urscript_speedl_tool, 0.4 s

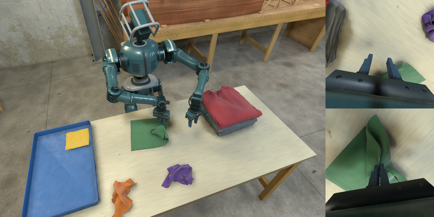R -8 1070 945, 0 100 0, 94 0 -33, 5. L 199 972 851, 0 100 0, -78 0 -62, 40. Base. Camera 1938, 0 70 71, 100 0 0

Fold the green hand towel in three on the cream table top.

speedl(in_tool([0.001, -0.006, -0.005, 0.00, 0.00, 0.00]), a=5) # right
rq_move(255) # right
speedl(in_tool([0.000, 0.000, 0.000, 0.00, 0.00, 0.00]), a=5) # left
rq_move(161) # left
set_base([0.000, 0.000, 0.000])
